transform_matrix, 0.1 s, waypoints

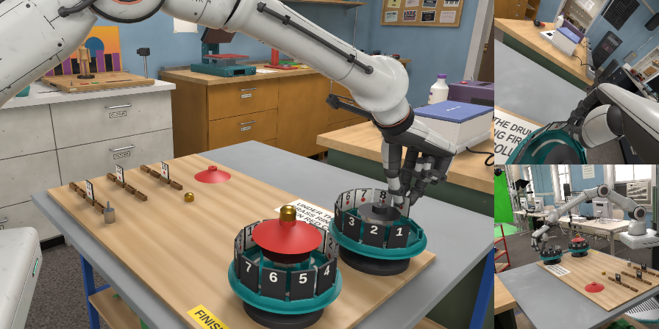R 883 107 127, 8 3 -100, 96 25 8, 0, tips 21 55 176, 34 75 179, 9 77 178, -14 61 80, -31 59 72. Base. Camera 335 -515 465, 29 89 -34, 95 -31 2
matrix: -0.256 0.964 0.078 0.883 0.967 0.254 0.028 0.107 0.007 0.083 -0.997 0.127; gripper: 0.000; thumb: 0.021 0.055 0.176; index: 0.034 0.075 0.179; middle: 0.009 0.077 0.178; ring: -0.014 0.061 0.080; little: -0.031 0.059 0.072
base: 0.000 0.000 0.000

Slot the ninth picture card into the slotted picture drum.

matrix: -0.338 0.938 0.077 0.880 0.941 0.336 0.040 0.114 0.012 0.086 -0.996 0.127; gripper: 0.001; thumb: 0.024 0.065 0.173; index: 0.032 0.070 0.176; middle: 0.009 0.073 0.176; ring: -0.014 0.062 0.079
base: -0.001 0.000 0.000
